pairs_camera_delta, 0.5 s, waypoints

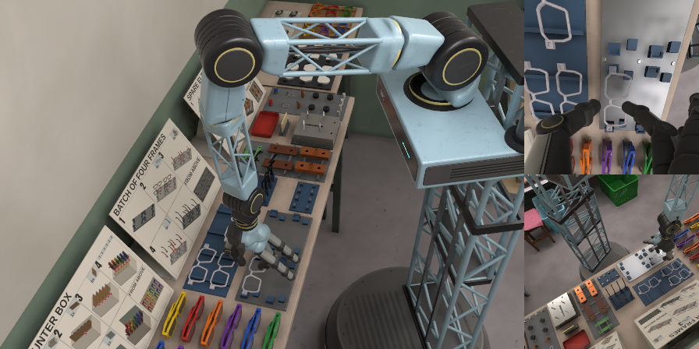R -30 255 1623, 6 71 70, 96 15 -24, 36, tips 0 -31 176, 30 124 157, 0 28 178, -30 124 157. Camera 1390, -7 -70 -71

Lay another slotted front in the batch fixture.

position x=-54 y=-121 z=+133 rotation rx=+0.1 ry=+0.5 rz=+0.2 grip=+1 thumb thumb_x=+0 thumb_y=+0 thumb_z=+0 index index_x=+0 index_y=+0 index_z=+1 middle middle_x=+0 middle_y=+0 middle_z=+0 ring ring_x=+0 ring_y=+0 ring_z=+1
